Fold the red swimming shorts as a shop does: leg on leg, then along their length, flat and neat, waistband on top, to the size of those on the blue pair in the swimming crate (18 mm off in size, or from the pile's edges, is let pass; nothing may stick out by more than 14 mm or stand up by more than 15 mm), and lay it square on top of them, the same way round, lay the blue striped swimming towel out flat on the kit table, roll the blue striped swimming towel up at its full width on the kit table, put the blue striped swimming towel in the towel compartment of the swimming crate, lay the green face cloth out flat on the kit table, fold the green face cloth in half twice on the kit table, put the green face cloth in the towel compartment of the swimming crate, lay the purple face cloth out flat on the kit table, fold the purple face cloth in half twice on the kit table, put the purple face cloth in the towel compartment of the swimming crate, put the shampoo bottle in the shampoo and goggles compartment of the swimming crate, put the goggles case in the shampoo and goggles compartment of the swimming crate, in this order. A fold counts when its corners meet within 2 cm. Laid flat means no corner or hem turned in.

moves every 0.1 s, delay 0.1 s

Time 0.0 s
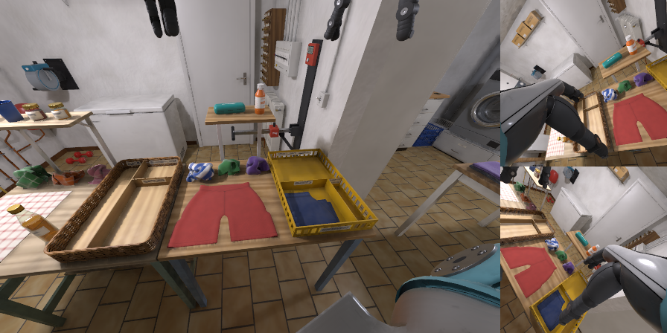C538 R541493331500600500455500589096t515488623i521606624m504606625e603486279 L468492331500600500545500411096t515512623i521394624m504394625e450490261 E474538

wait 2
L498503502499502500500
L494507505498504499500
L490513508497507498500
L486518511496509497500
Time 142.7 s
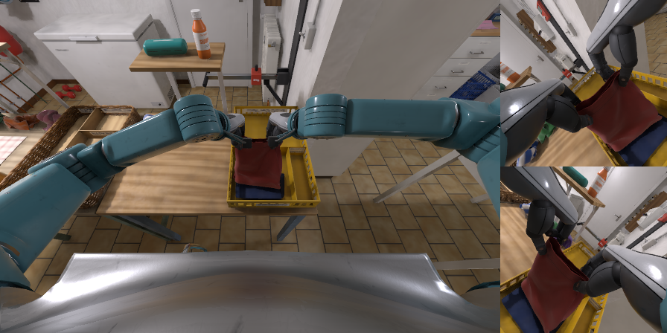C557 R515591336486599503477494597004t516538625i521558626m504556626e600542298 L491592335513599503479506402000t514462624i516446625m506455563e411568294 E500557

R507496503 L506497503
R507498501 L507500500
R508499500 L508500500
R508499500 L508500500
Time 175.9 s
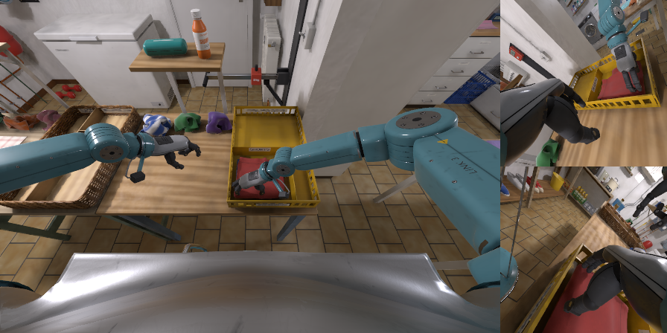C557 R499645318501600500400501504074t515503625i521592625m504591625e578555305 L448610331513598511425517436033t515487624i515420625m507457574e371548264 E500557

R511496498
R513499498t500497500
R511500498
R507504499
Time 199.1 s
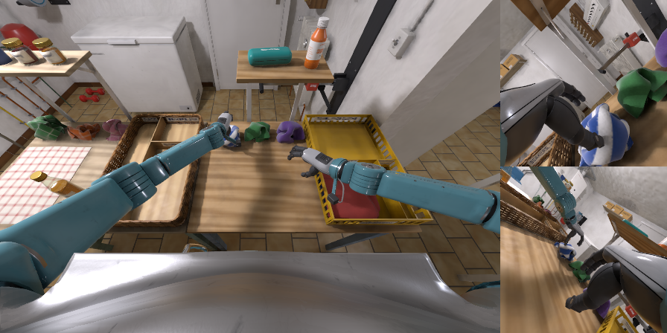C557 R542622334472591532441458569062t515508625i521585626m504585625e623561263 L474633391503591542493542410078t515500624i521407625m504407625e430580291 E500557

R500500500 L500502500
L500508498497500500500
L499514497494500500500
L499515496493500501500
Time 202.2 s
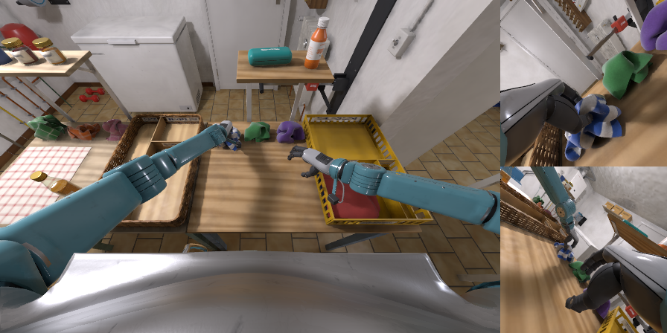C557 R542622334472591532441458569062t515508625i521585626m504585625e623561263 L473645389502597524492524403004t517458621i520439625m504440624e436577294 E500557

L501475495503500500500m501510496e477498498
L500473493503500500500t503477489i501521491
L501473490503499500500
L501472489503500500500i501522491
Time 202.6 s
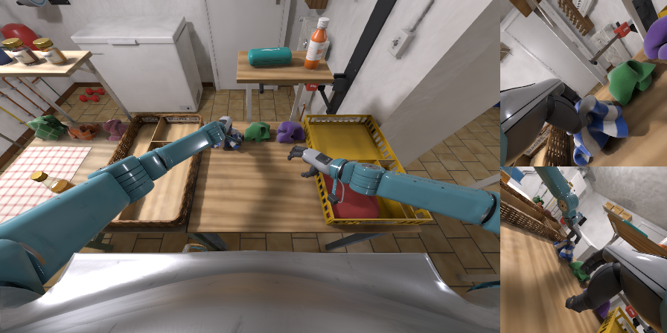C557 R542622334472591532441458569062t515508625i521585626m504585625e623561263 L474636387502596528492528404004t516459622i519439625m504441625e428577293 E500557

R500500500 L502471486505501499500
L502470483508502499500
L503470479509502499500t502476489
L503470475510503499500m501510495e476503487
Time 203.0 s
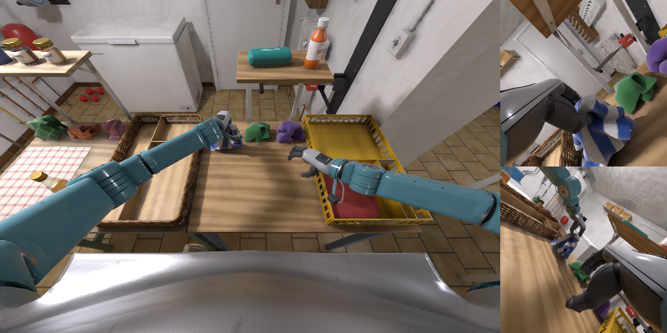C557 R542622334472591532441458569062t515508625i521585626m504586625e623561263 L474623381504593535492536407003t517458622i519439625m504440625e418578290 E500557

L505469470510503498500e477503486
L506469467510503499500e480504485
L507468464510503499500m500511495e482505485
L507468462510503499500e484504485
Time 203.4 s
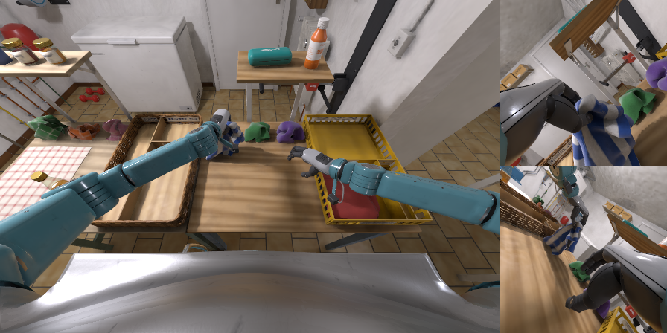C557 R542622334472591532441458569062t515508625i521585626m504586625e623561263 L476610369507587549489549414003t517457622i519438626m504440625e409580284 E500557

L505477471507502499500i501523490
L503490487
hold
hold
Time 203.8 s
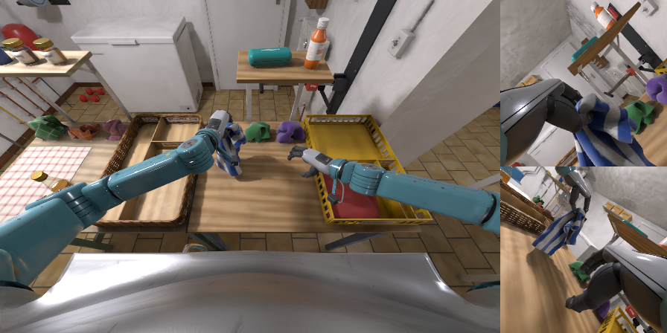C557 R542622334472591532441458569062t515508625i521585626m504586625e623561263 L478600358509582557487558419003t519458622i524439626m503440625e404581279 E500557

hold
hold
hold
hold
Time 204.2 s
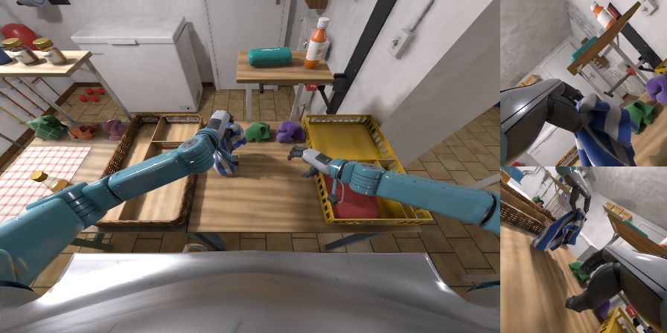C557 R542622334472591532441458569062t515508625i521585626m504586625e623561263 L479600358509582557487557419003t520458622i525439626m504441625e405582279 E500557

hold
hold
hold
hold
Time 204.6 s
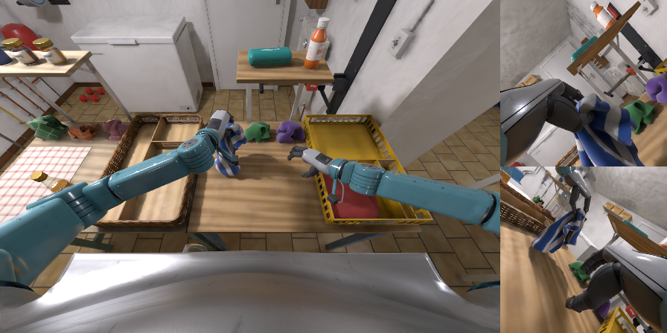C557 R542622334472591532441458569062t515508625i521585626m504586625e623561263 L479600358509582557487557419003t520458622i525439626m504441625e405582279 E500557

hold
hold
hold
hold
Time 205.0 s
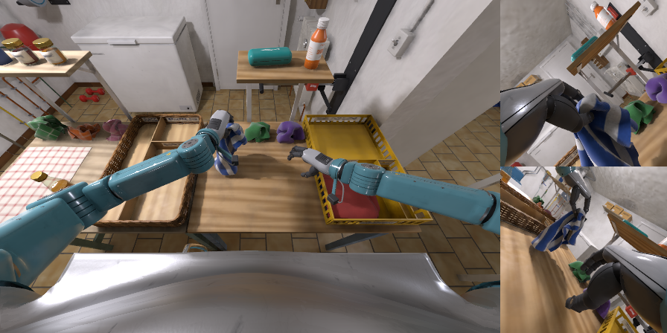C557 R542622334472591532441458569062t515508625i521585626m504586625e623561263 L479600358509582557487557419003t520458622i525439626m504441625e405582279 E500557

hold
hold
hold
hold
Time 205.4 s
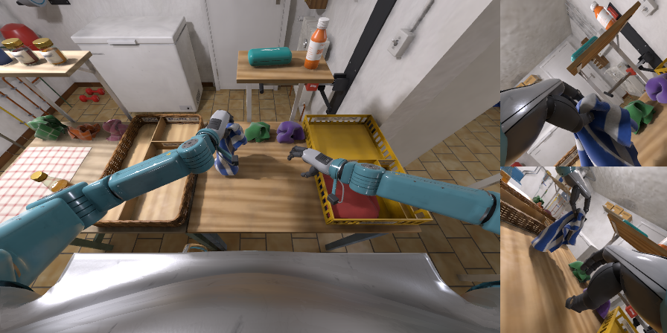C557 R542622334472591532441458569062t515508625i521585626m504586625e623561263 L479600358509582557487557419003t520458622i525439626m504441625e405582279 E500557

hold
hold
hold
hold
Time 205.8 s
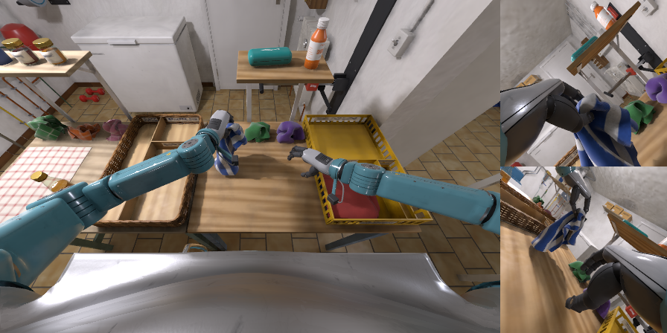C557 R542622334472591532441458569062t515508625i521585626m504586625e623561263 L479600358509582557487557419003t520458622i525439626m504441625e405582279 E500557

hold
hold
hold
hold
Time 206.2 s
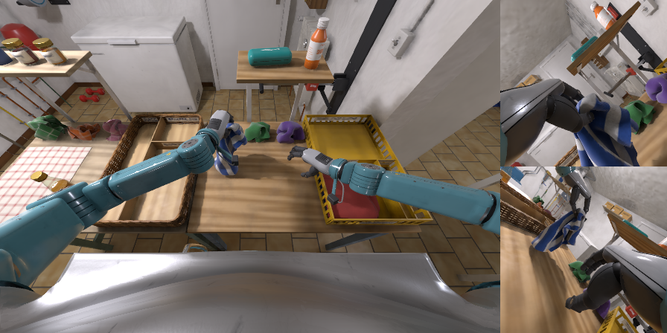C557 R542622334472591532441458569062t515508625i521585626m504586625e623561263 L479600358509582557487557419003t520458622i525439626m504441625e405582279 E500557

hold
hold
hold
R498498501496502506500 L499483496501501500500
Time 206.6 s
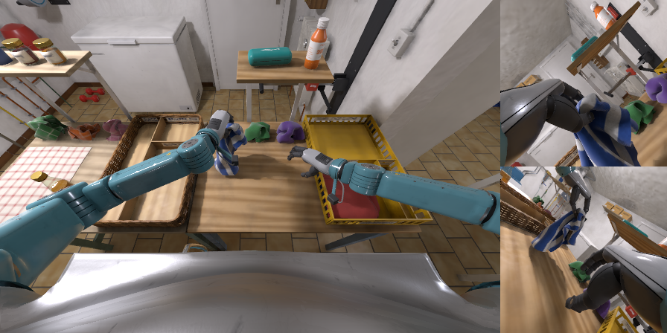C557 R542622334472591532441458569062t515508625i521585626m504586625e623561263 L479600358509582557487557419003t520458622i525439626m504441625e405582279 E500557

R496495502492503512500t500501500i500499500m500499500 L498466492503501500500
R495494502490503515500t500506500i500495500m500497500 L497459490503501500500
R495494503490504515500t500499500i500500499m500499500 L498461490503501499500e494488507
R495495503490504515500t500504500i500497500m500498500 L498464491503501499500e494488508
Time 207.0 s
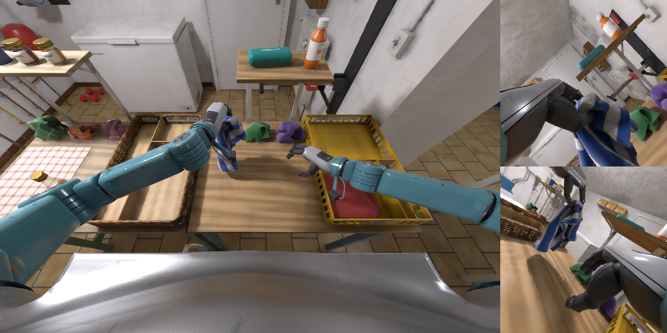C557 R540621334461589524449457575059t515510625i521583626m504584625e623561263 L478589356510580559486560421003t520458622i525439626m504441625e403579280 E500557

R494495502489504515500t500498499i500502500m500501500 L498466492503500500500e496489508
R495495502489503514500 L498468493503500500500t499476489
R495495502490503514500m500501500 L498470493503501499500
R495496502490504515500t500499500 L498473493503501499500
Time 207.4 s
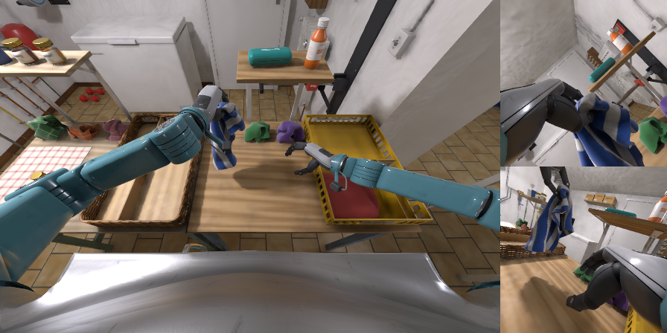C557 R537618335443581513463460584059t515510624i521583625m504584625e622561264 L477574352511578562486563424002t520457622i525439626m504441625e401574284 E500557

R494496502490504515500 L498475494503500500500
R495496502490504514500 L499479495503500500500
R495496502490504514500t500501500m500499500 L499482495503501500500
R495496502490504515500 L499485496503501500500
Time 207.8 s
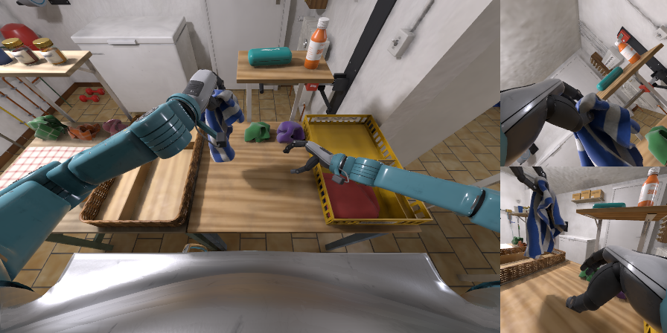C557 R534616336428569506476467591060t515509624i521584625m504584625e621563265 L476563350512575565486566426002t520457622i525439626m504441626e400571285 E500557

R494496502490504515500 L499488497503500499500t499477488
R494497502490504515500 L500492498503500499500e497497501
R494496501490503515500t500501500i500499500 L500495499503501499500
R494496501490503514500
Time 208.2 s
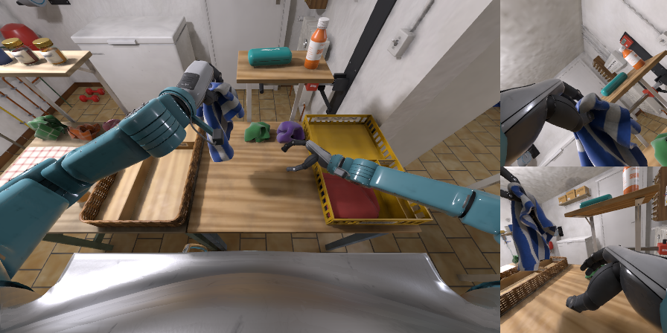C557 R531614336415552501487477597059t515510624i521584625m504584625e620566265 L476558348513572568486569429002t520457622i525439626m504440626e400570286 E500557

R494496501490504514500 L500499499501500500500
R494497501490504515500
R495497501490504514500
R496498501494502509500
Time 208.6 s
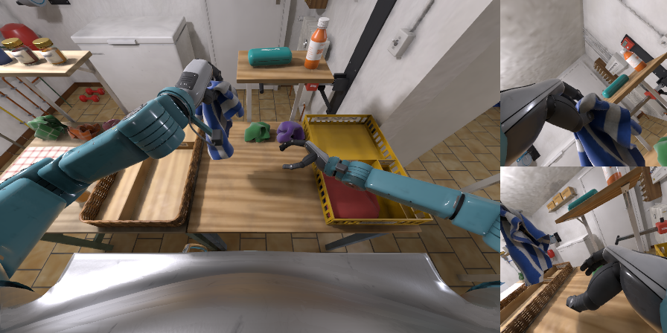C557 R528611337405530499497492600058t515510624i521583625m504584625e617570265 L476557348514571569486571431002t520457622i525439626m504441626e399570286 E500557

R498499500498501503500
R500500500
hold
hold
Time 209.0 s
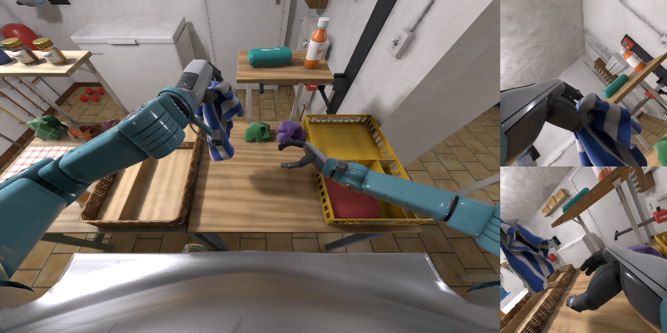C557 R527610337403525500499496600058t515510624i521583625m504584625e617570265 L476557348514571569486571431002t520457622i525439626m504441626e399570286 E500557

hold
hold
L500500500
hold
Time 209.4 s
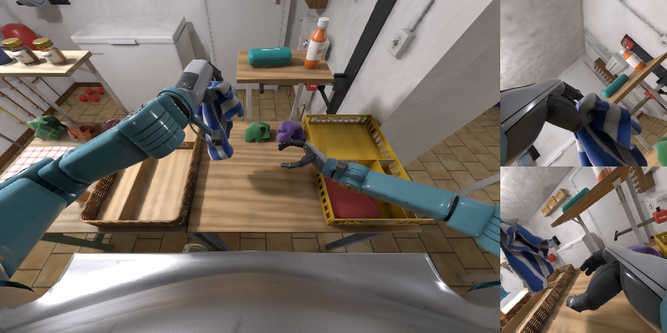C557 R527610337403525500499496600058t515510624i521583625m504584625e617570265 L476557348514571569486571430002t520457622i525439626m504441626e399570286 E500557

hold
hold
hold
hold
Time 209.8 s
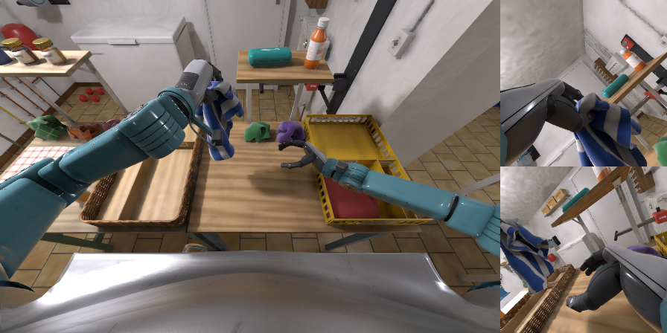C557 R527610337403525500499495600058t515510624i521583625m504584625e617570265 L476557348514571569486571430002t520457622i525439626m504441626e399570286 E500557

hold
hold
L500500500
hold
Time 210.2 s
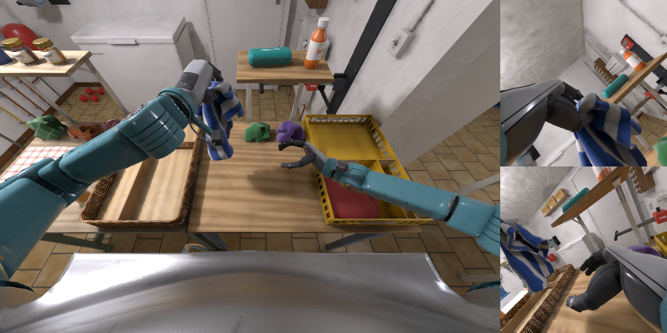C557 R527610337403525500499495600058t515510624i521583625m504584625e617570265 L476557348514571569486571430002t520457622i525439626m504441626e399570286 E500557

hold
hold
hold
hold
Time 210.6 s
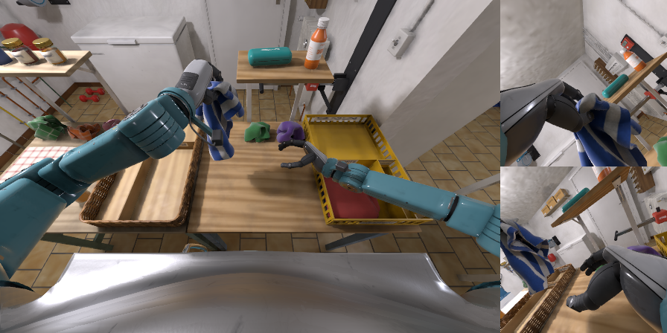C557 R527610337403525500499495600058t515510624i521583625m504584625e617570265 L476558348514571569486571430002t520457622i525439626m504441626e399570286 E500557

hold
hold
hold
hold
